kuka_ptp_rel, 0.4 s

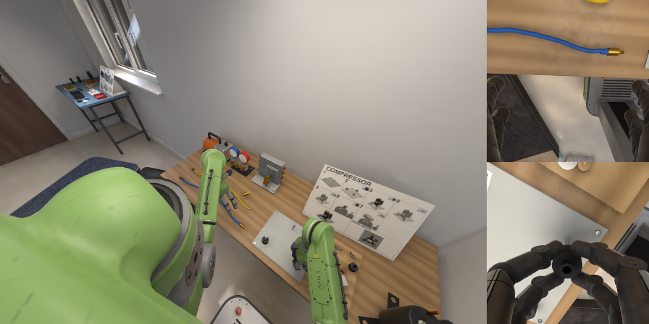R joints -31 -22 58 67 132 131 -45, 397 -5 75, 0 0 -100, -87 -49 0, 7, tips 19 -12 146, 18 11 145, -18 10 146, -18 -12 145. L joints 34 -41 90 63 60 -147 115, 360 389 181, 0 0 -100, 0 -100 0, 126, tips 18 74 147, 18 -74 147, -18 -74 147, -18 74 147. Torso joints 780. Base. Camera 97 52 825, 57 44 -69, 61 -79 0

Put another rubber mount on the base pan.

R: PTP_REL {A1 0.17, A2 0.10, A3 -0.78, A4 0.12, A5 0.62, A6 -0.94, A7 0.44}
R: GRIP(7.5)
R: SET_thumb({thumb_x 0.5, thumb_y 0.2, thumb_z 0.3})
R: SET_index({index_x 0.0, index_y -1.0, index_z 0.2})
R: SET_middle({middle_x 0.0, middle_y -1.2, middle_z 0.5})
R: SET_ring({ring_x 0.0, ring_y 1.6, ring_z 0.0})
